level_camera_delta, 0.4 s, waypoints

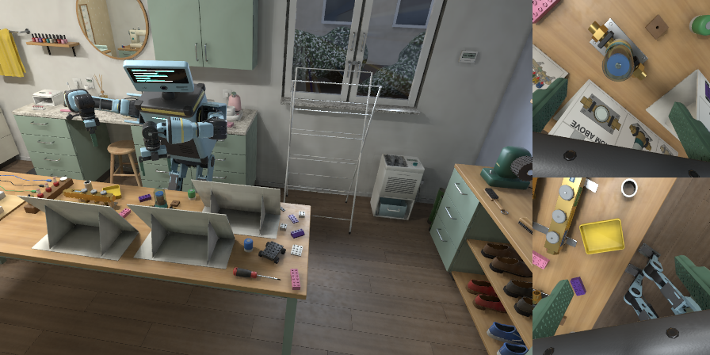R -894 733 1557, -1 100 0, -52 0 86, 110. L -505 785 1338, 0 100 0, 92 0 40, 110. Base. Camera 1057, 2 52 86, 100 -3 0

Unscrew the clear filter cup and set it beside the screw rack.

R500501500 L498523498500552500500 B500500500
